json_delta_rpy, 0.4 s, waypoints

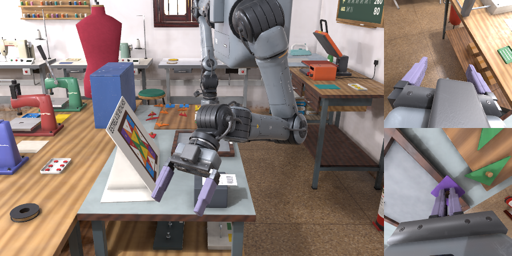R 33 -450 909, 0 0 -100, -66 -75 0, 11. L 306 563 1096, 49 59 -64, 77 -64 0, 94. Base. Camera 372 1196 1489, -14 -93 -34, -99 15 0

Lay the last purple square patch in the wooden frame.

{"right": {"position": {"x": -45.4, "y": 47.4, "z": -6.0}, "rotation": {"roll": 0.3, "pitch": 0.2, "yaw": -3.6}, "grip": 0.00}, "left": {"position": {"x": 0.2, "y": -0.3, "z": -1.0}}, "base": {"forward": 0.6, "left": 0.0, "turn_left": 0.0}}
